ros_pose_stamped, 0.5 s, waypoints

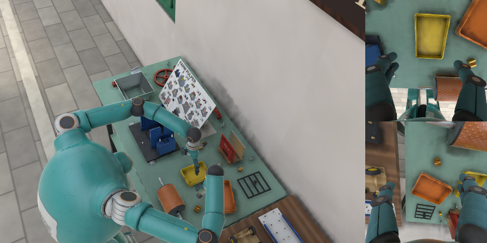R 402 -336 173, 1 0 -100, 0 100 0, 126, tips 0 -75 146, 12 74 147, -12 74 147. L 478 -111 132, 0 1 -100, -20 -98 -1, 116, tips 0 67 146, 12 -66 147, -12 -66 147. Base. Camera -172 -766 1581, 42 47 -77, 78 -63 4
right_pose: {position: {x: 0.4016, y: -0.3361, z: 0.1728}, orientation: {x: 0.000, y: 1.000, z: 0.000, w: 0.003}}
right_gripper: {position: 0.1261}
right_thumb: {thumb_x: 0.0000, thumb_y: -0.0749, thumb_z: 0.1456}
right_index: {index_x: 0.0115, index_y: 0.0737, index_z: 0.1467}
right_middle: {middle_x: -0.0115, middle_y: 0.0737, middle_z: 0.1467}
left_pose: {position: {x: 0.4782, y: -0.1109, z: 0.1317}, orientation: {x: -0.995, y: 0.102, z: 0.001, w: 0.003}}
left_gripper: {position: 0.1158}
left_thumb: {thumb_x: 0.0000, thumb_y: 0.0672, thumb_z: 0.1459}
left_index: {index_x: 0.0115, index_y: -0.0657, index_z: 0.1466}
left_middle: {middle_x: -0.0115, middle_y: -0.0657, middle_z: 0.1466}
base: {forward: 0.0000, left: 0.0000, turn_left: 0.000}

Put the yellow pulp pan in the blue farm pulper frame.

right_pose: {position: {x: 0.4015, y: -0.3361, z: 0.1727}, orientation: {x: 0.000, y: 1.000, z: 0.001, w: 0.003}}
right_index: {index_x: 0.0115, index_y: 0.0736, index_z: 0.1468}
right_middle: {middle_x: -0.0115, middle_y: 0.0736, middle_z: 0.1468}
left_pose: {position: {x: 0.4782, y: -0.1349, z: 0.0909}, orientation: {x: -0.994, y: 0.106, z: -0.003, w: 0.000}}
left_gripper: {position: 0.1160}
left_thumb: {thumb_x: 0.0000, thumb_y: 0.0675, thumb_z: 0.1461}
left_index: {index_x: 0.0115, index_y: -0.0655, index_z: 0.1469}
left_middle: {middle_x: -0.0115, middle_y: -0.0655, middle_z: 0.1469}
base: {forward: -0.0001, left: -0.0001, turn_left: 0.000}
